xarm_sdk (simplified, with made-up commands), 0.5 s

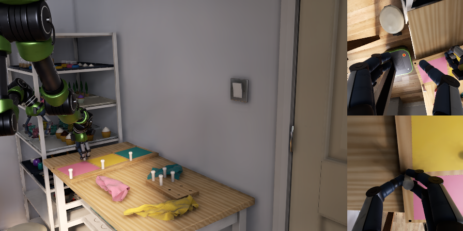R 427 313 817, 11 2 -99, 12 -99 0, 0, tips 0 -8 143, 12 10 146, -12 -3 143. L 242 401 961, 0 0 -100, 94 -35 0, 60, tips 0 39 145, 12 -38 146, -12 -37 146. Base. Camera -204 -1303 1383, 59 78 -21, 80 -60 -3
right.set_servo_cartesian([427.0, 313.3, 816.7, -179.9, -6.1, 7.1])
right.set_gripper_position(0)
right.move_thumb(0.0, -8.0, 142.8)
right.move_index(11.5, 9.7, 146.0)
right.move_middle(-11.5, -2.8, 143.2)
left.set_servo_cartesian([241.5, 401.4, 960.6, -179.9, -0.1, 69.5])
left.set_gripper_position(401)
left.move_thumb(0.0, 39.1, 145.1)
left.move_index(11.5, -37.6, 146.5)
left.move_middle(-11.5, -37.5, 146.2)
base.move(0.0, 0.0, 0.0)

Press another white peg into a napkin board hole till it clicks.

right.set_servo_cartesian([426.2, 312.8, 817.5, -180.0, -5.8, 7.1])
right.move_thumb(0.0, 5.3, 136.6)
right.move_index(11.5, -5.6, 139.5)
right.move_middle(-11.5, -9.3, 140.0)
left.set_servo_cartesian([241.5, 401.5, 960.8, -179.9, -0.2, 69.5])
left.set_gripper_position(404)
left.move_thumb(0.0, 39.4, 145.1)
left.move_index(11.5, -38.0, 146.5)
left.move_middle(-11.5, -37.1, 146.2)
base.move(-0.1, 0.0, 0.0)
